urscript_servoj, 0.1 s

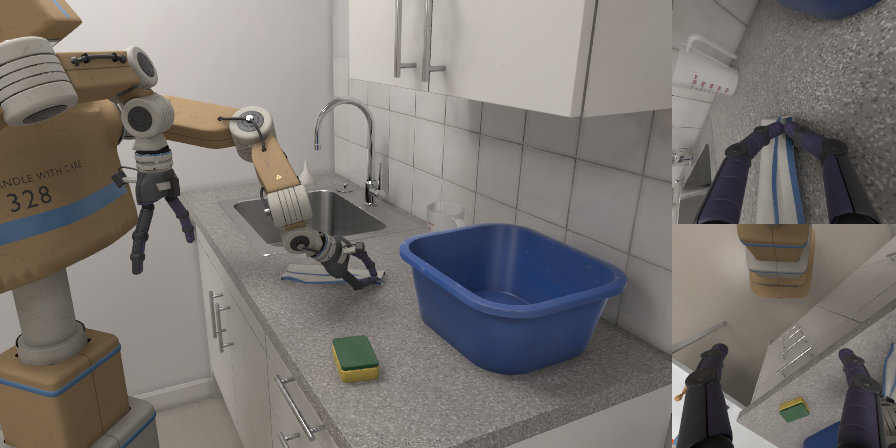R joints 116 -17 -90 87 -84 24 105, 282 38 198, 0 0 -100, 0 100 0, 126, tips 0 -74 146, 0 74 147. L joints 87 13 -128 65 -73 -37 -121, 551 395 30, 48 63 -61, 13 -74 -66, 0, tips 0 8 147, 0 -7 148. Torso joints 586. Camera 892 -703 567, -34 88 -34, 93 36 -1
servoj([2.0182, -0.2891, -1.5641, 1.5215, -1.4665, 0.4237, 1.8335]) # right
rq_move(0) # right
set_thumb([0.000, -0.074, 0.146]) # right
set_index([0.000, 0.074, 0.147]) # right
servoj([1.5138, 0.2207, -2.2421, 1.1412, -1.2691, -0.6422, -2.1040]) # left
rq_move(255) # left
set_thumb([0.000, 0.008, 0.147]) # left
set_index([0.000, -0.007, 0.148]) # left
set_torso([0.586])

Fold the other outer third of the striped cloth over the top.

servoj([1.5187, 0.2240, -2.2411, 1.1468, -1.2719, -0.6418, -2.1037]) # left
set_thumb([0.000, -0.016, 0.132]) # left
set_index([0.000, 0.028, 0.124]) # left
